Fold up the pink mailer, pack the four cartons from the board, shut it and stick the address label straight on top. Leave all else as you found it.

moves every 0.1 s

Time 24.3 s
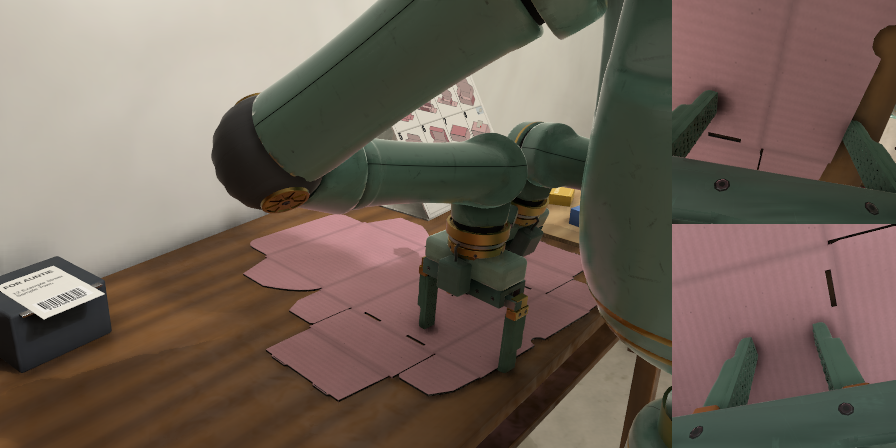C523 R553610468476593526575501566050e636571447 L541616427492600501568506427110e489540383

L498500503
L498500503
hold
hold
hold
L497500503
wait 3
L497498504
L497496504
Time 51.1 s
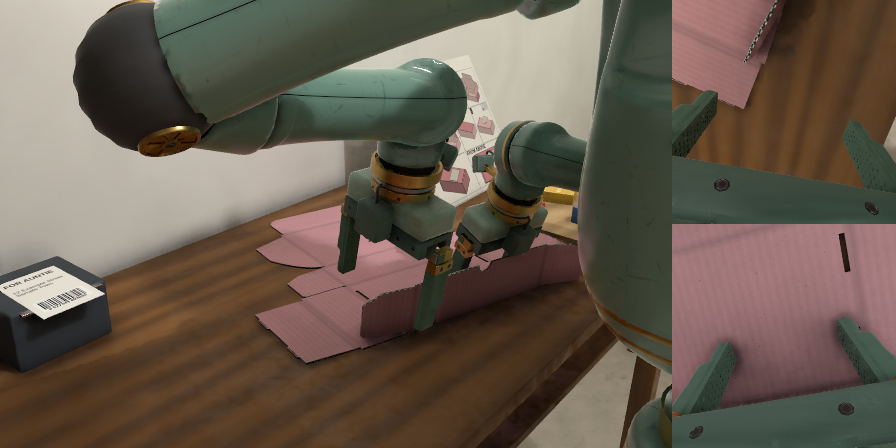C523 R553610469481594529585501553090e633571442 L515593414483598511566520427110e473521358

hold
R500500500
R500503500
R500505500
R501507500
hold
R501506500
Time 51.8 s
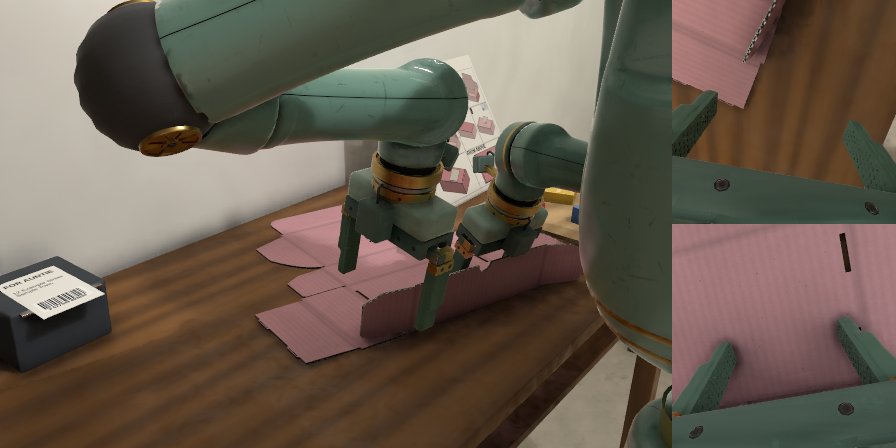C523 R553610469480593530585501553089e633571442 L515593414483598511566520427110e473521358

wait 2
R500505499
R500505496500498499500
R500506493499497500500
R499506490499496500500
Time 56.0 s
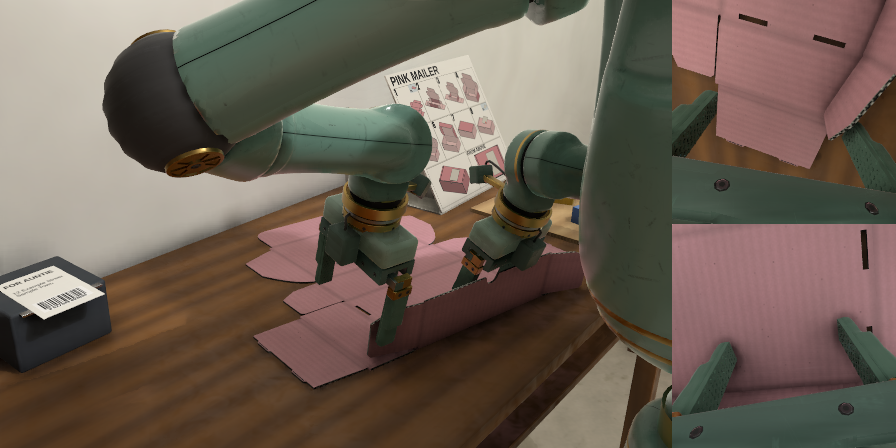C523 R551610459475593526575501566090e635571440 L507606427480596519559527424110e476526362

L497526503
L499516502
L499506501
hold
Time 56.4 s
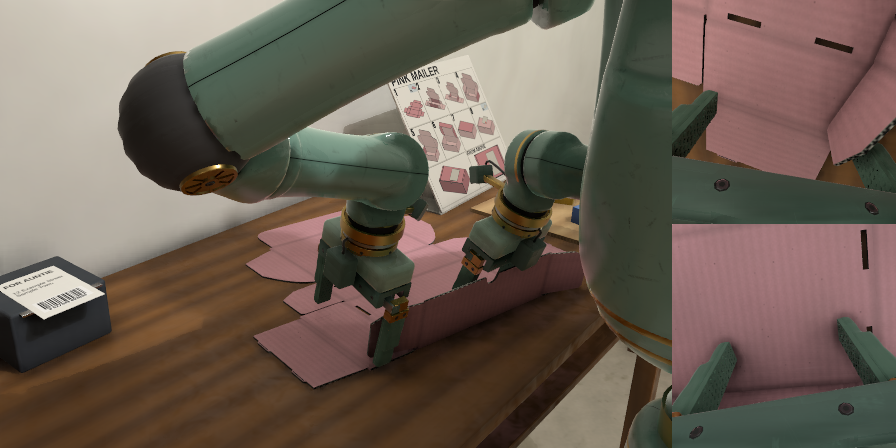C523 R551610459475593526575501566090e635571440 L506611428480596519559527424110e477529363

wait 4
L499500501
hold
hold
hold
L499500501
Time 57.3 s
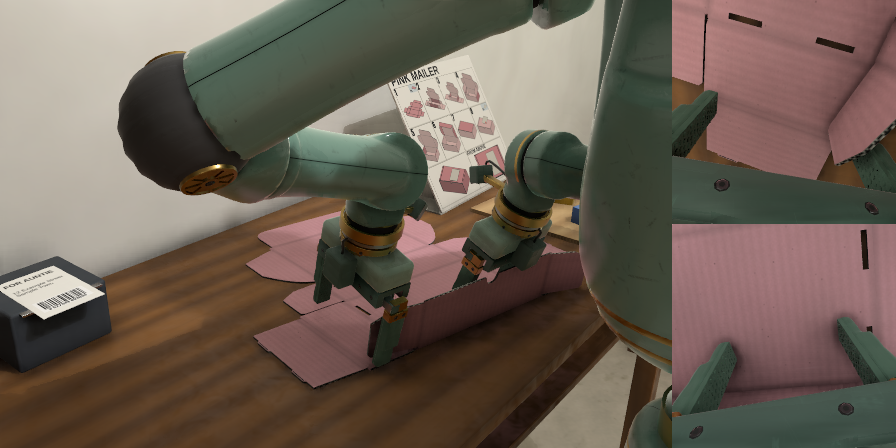C523 R551610459475593526575501566090e635571440 L506611428480596519559527424110e477529363

L498499503501500499500
L497499505
L496500506501500499500
L496500506
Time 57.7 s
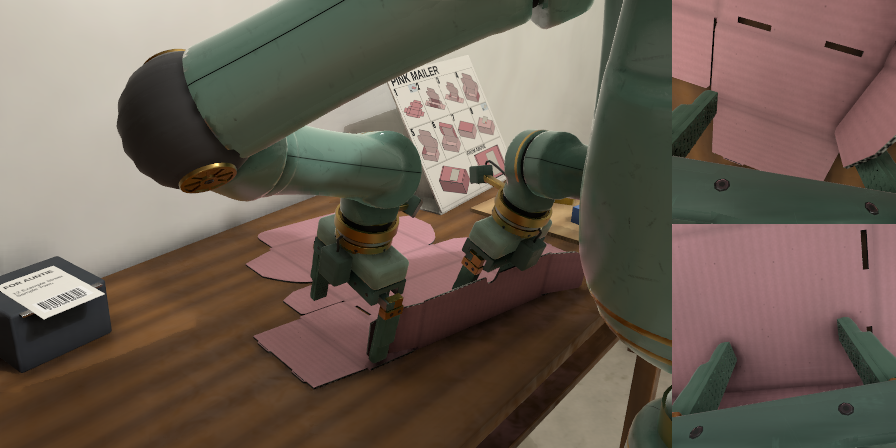C523 R551610459475593526575501566090e635571440 L505611430481596520559527424110e477529363

L496499505501500498500
L497499505
L498500506501500498500
L498501507
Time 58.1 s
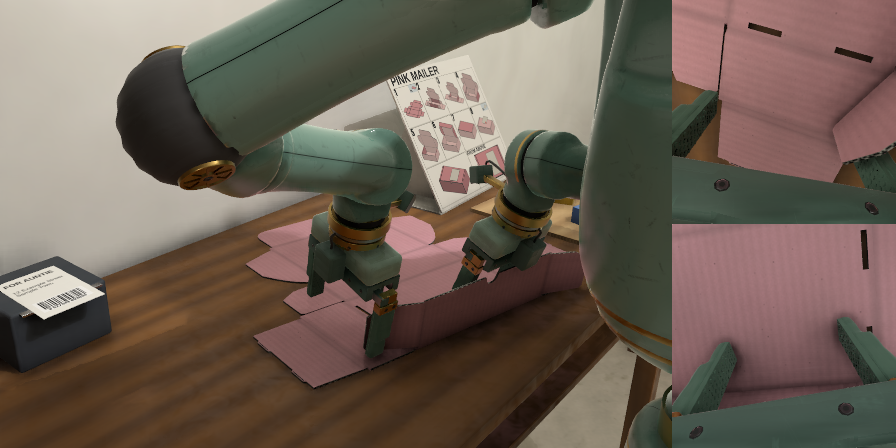C523 R551610459475593526575501566090e635571440 L504611432484596521560527424110e477528364

L498501506500500498500
L498500506500500498500
L498500507501500498500
L499500507501500497500
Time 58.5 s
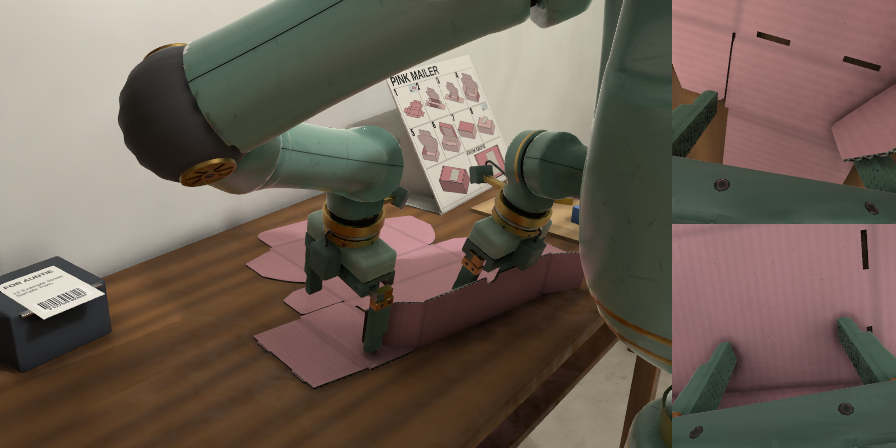C523 R551610459475593526575501566090e635571440 L504611435487597522560525424110e477528365

L499500506500500497500
L500500506500500497500
L500500507500500497500
L500501507500500496500
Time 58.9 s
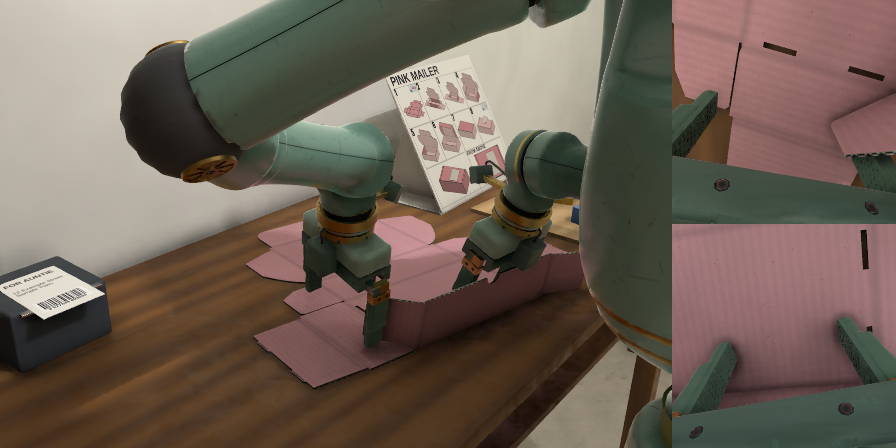C523 R551610459475593526575501566090e635571440 L504611437491597522561522424110e477528366

L500500506501500496500
L501500506501500497500
L501501506500500497500
L502501507500501496500
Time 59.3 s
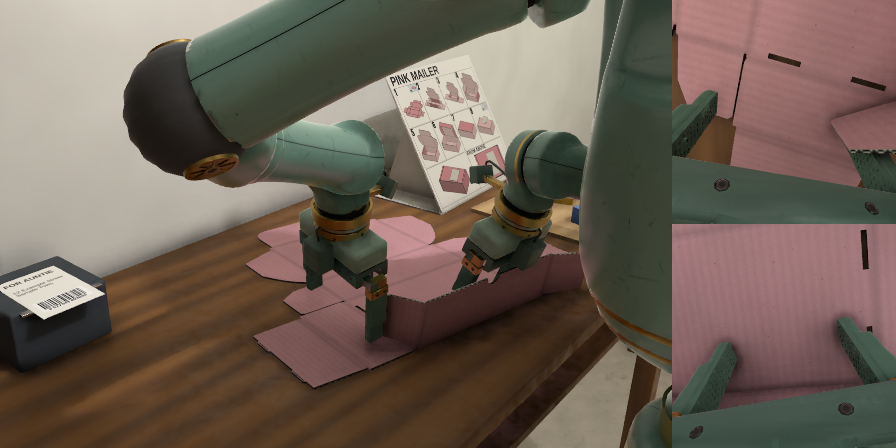C523 R551610459475593526575501566090e635571440 L505611440496598522562519424110e477528367

L502500507500500496500
L502500506500500497500
L503500506500500498500
L503500506500500497500
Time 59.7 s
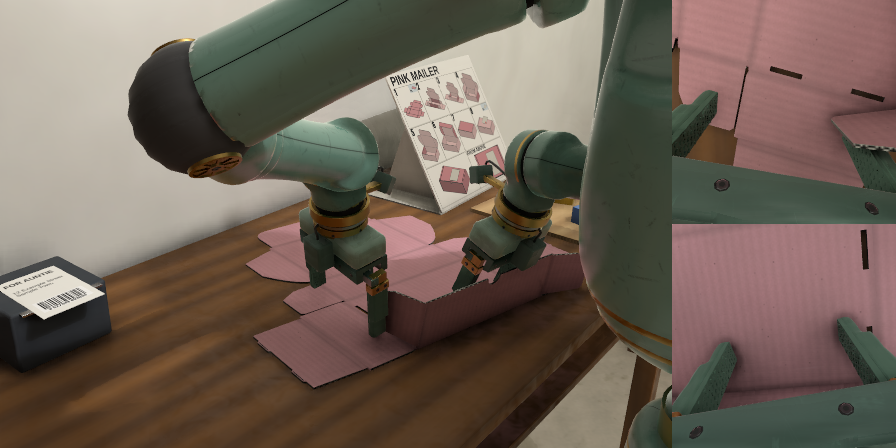C523 R551610459475593526575501566090e635571440 L506611442501598522562517424110e477528369

L503500506500500497500
L503500505500500497500
L502500503
hold
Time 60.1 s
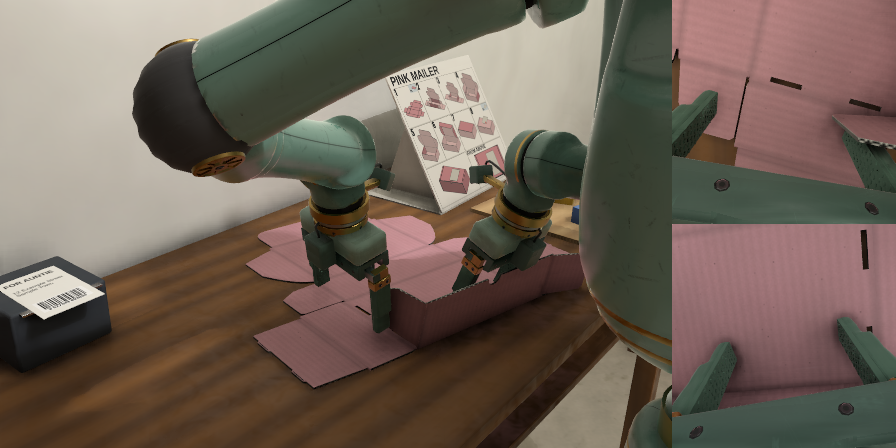C523 R551610459475593526575501566090e635571440 L507611443504598522563514424110e478528371

hold
L501501501500501499500
L503500503500501498500
L504499504499500497500
L504499504499500496500
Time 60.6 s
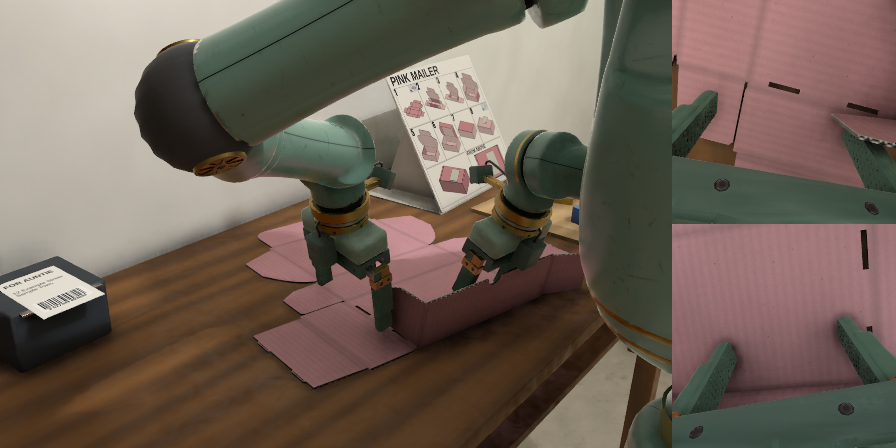C523 R551610459475593526575501566090e635571440 L508611444506598521563513423110e478528372

L503499505
L501500506500500498500
L500500507500500498500
L500500507
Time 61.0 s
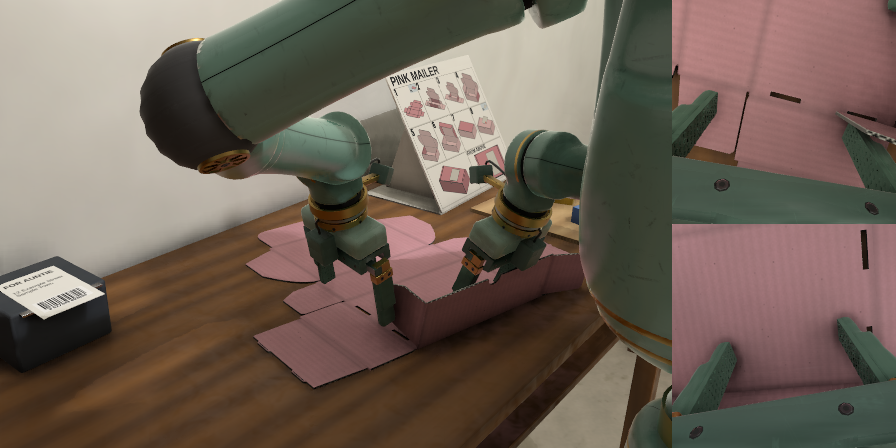C523 R551610459475593526575501566090e635571440 L509611446510597520563510423110e478529373

L500499506500500499500
L502500505500500498500
L505500503
L506500503500500499500
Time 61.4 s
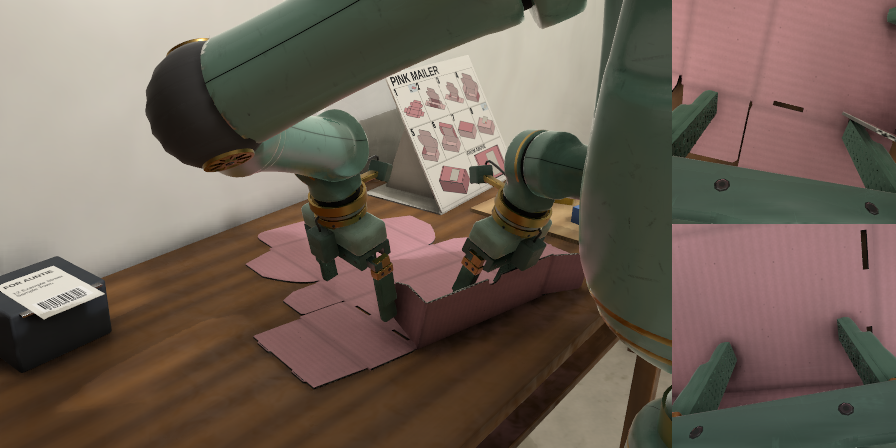C523 R551610459475593526575501566090e635571440 L510610448512597520563509423110e479529375

L506501502500500499500
L505501502500500498500
L505501502
L506500502500501499500
